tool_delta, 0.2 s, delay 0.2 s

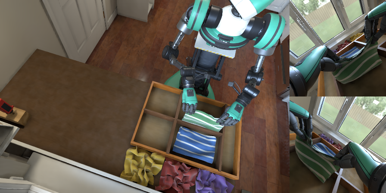R 326 881 389, 17 90 -41, -6 -41 -91, 1, tips 15 35 127, 22 51 126, 4 52 127, -13 47 122, -27 49 109. L 476 884 339, -37 90 -24, 48 40 78, 0, tips 15 -38 126, 21 -55 127, 2 -51 126, -12 -46 122, -28 -49 109. Base. Camera 1764, 6 88 47, 100 -7 0

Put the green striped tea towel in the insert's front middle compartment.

R501478516500500500499t501524492i498489496m501491496r500500500l500500500 L500524514500500500500t504462481i498523490m503511494r501503498l500500500
